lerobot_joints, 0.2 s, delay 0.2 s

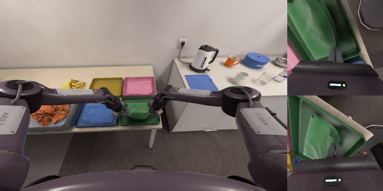R joints 75 24 -108 77 -48 -7 15, 529 -55 58, 14 23 -96, -78 -57 -25, 4. L joints 83 34 -122 86 -38 -3 20, 522 140 56, 16 -22 -96, -84 49 -25, 3. Torso joints 841. Base. Head 0 50. Camera 134 1 747, 64 0 -77, 0 -100 0
{"right_j1.pos": 74.6, "right_j2.pos": 24.2, "right_j3.pos": -107.8, "right_j4.pos": 77.4, "right_j5.pos": -47.7, "right_j6.pos": -6.9, "right_j7.pos": 14.6, "right_grip.pos": 4, "left_j1.pos": 83.3, "left_j2.pos": 34.3, "left_j3.pos": -122.3, "left_j4.pos": 86.0, "left_j5.pos": -37.6, "left_j6.pos": -2.8, "left_j7.pos": 20.3, "left_grip.pos": 3, "t1.pos": 840.8, "forward.pos": 0.0, "left.pos": 0.0, "turn_left.pos": 0.0, "pan.pos": 0.1, "tilt.pos": 50.1}

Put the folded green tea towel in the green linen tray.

{"right_j1.pos": 71.1, "right_j2.pos": 24.5, "right_j3.pos": -105.1, "right_j4.pos": 67.1, "right_j5.pos": -47.9, "right_j6.pos": 11.9, "right_j7.pos": 9.1, "right_grip.pos": 2, "left_j1.pos": 78.9, "left_j2.pos": 35.2, "left_j3.pos": -120.0, "left_j4.pos": 76.2, "left_j5.pos": -35.9, "left_j6.pos": 17.0, "left_j7.pos": 16.2, "left_grip.pos": 0, "t1.pos": 840.8, "forward.pos": 0.0, "left.pos": 0.0, "turn_left.pos": 0.0, "pan.pos": 0.0, "tilt.pos": 50.1}
